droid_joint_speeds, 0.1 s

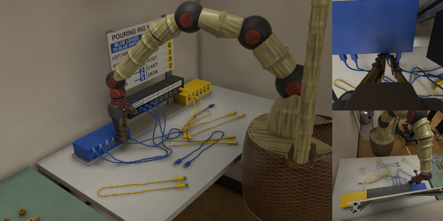R joints -7 40 26 68 0 46 22, 723 81 64, 0 0 -100, -27 -96 0, 15. Torso joints 252. Base. Camera -66 1212 864, 40 -80 -44, -90 -42 -6

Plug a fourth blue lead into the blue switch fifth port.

[0.00, 0.01, 0.00, -0.01, 0.00, 0.00, 0.00, 0.78, 0.000, 0.000, 0.000, 0.00]
